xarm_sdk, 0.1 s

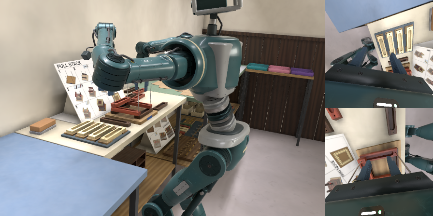R 424 -99 131, 1 0 -100, -99 -14 -1, 45. L 290 330 225, 0 0 -100, 93 -37 0, 66. Base. Camera -401 1114 493, 47 -83 -30, -86 -51 6
right.set_servo_cartesian([424.5, -98.7, 131.3, -179.3, -0.2, -82.0])
right.set_gripper_position(345)
left.set_servo_cartesian([290.2, 330.1, 224.7, 180.0, 0.1, 68.4])
left.set_gripper_position(509)
base.move(0.0, 0.0, 0.0)

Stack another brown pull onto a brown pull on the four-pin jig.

right.set_servo_cartesian([414.9, -130.1, 115.7, -179.6, -0.2, -82.0])
left.set_servo_cartesian([290.3, 330.1, 224.4, 180.0, 0.1, 68.4])
base.move(0.0, 0.1, 0.0)
